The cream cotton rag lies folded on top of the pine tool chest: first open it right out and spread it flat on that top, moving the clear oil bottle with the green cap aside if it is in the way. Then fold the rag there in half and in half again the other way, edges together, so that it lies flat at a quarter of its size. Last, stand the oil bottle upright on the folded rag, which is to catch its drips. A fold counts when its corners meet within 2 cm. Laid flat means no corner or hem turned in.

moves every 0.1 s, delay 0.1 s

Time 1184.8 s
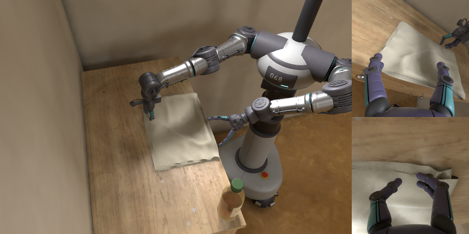C552 R474719424492600505465492593021t500482595i508514596m492514595e525675450 L533706396414547482462463585083t500549596i508452597m492452597e619661396

R500509500
R500507500
R500504500
hold
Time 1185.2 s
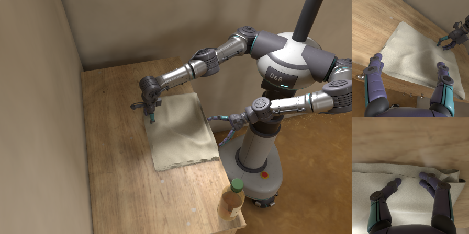C552 R474722424492600505465492593028t500480596i508519597m492519597e525677450 L533706396414547482462463585083t500549596i508452597m492452597e619661396

Rt500498501
R500503501501500500500
Rt500497501
R499503502t500493501i500504500m500504500
R499503503500501500500t500488501i500508500m500509500
R499503504499502500500t500484501i500511500m500514499
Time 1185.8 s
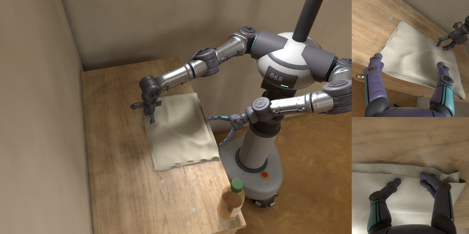C552 R474722425492600505465492593031t500479595i508521597m492521597e525677450 L533706396414547482462463585083t500549596i508452597m492452597e619661396

R499503503499502500500t500480500i500512500m500514499
R500503503t500476498i500512499m500513499
R500503503500501500500t500474496i500511500m500511500
R499503502500501500500t500475494i500511500m500510501
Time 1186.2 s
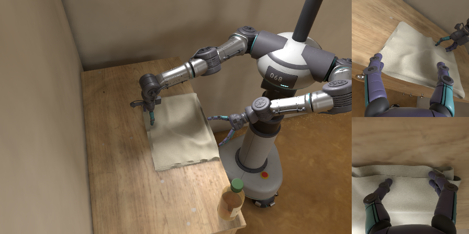C552 R473722426492600504467494594063t500461596i508535597m492537596e526675449 L533706397414547482462463585083t500549596i508452597m492452597e619661396

R499502502500501500500t500482494i500512500m500511500
R500502503500501500500t500491497i500511499m500508500
R500501504500501500500t500499500i500510498m500506499
R499500504499501500500t500504503i500507498
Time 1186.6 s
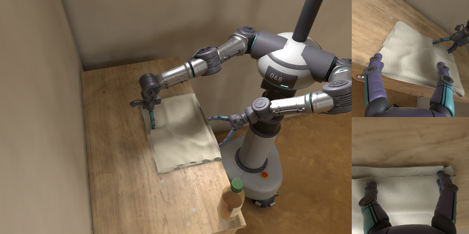C552 R473723427493600503469495595083t500441591i508547597m492549597e527674449 L533706396414547482462463585083t500549596i508452597m492452597e619661396

R499500504t500506504i500505498m500502500
R499500504500501500500t500508504
R499500503t500509504
R499501504t500509504i500501500m500498500
